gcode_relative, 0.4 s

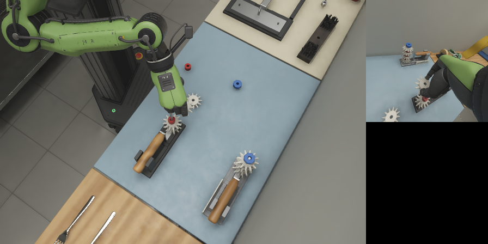R 397 -366 175, 16 9 -98, 50 -87 0, 18, tips 15 23 125, 15 67 126, 7 44 65, -10 42 58. Base. Camera 515 -679 916, -13 34 -93, 95 32 -1

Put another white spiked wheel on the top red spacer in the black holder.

G91 G1 X-30.1 Y-13.4 Z-3.3 A-0.1 B-0.1 C-5.2 S2.6
